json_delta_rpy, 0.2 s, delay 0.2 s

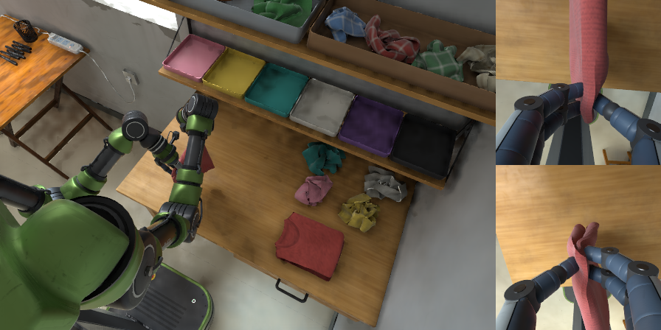R 596 16 1051, 7 0 -100, 0 -100 0, 2, tips 0 -6 144, 12 14 146, -12 13 146. L 445 11 1052, 6 0 -100, 0 -100 0, 4, tips 0 21 144, 12 0 145, -12 0 145. Base. Camera 79 -460 2017, 45 22 -86, 46 -89 1

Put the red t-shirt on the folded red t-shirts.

{"right": {"position": {"x": 0.0, "y": -0.3, "z": 0.0}, "grip": 0.00}, "left": {"position": {"x": 0.0, "y": -0.3, "z": 0.0}, "grip": 0.00}, "base": {"forward": 0.0, "left": -58.2, "turn_left": 0.0}}
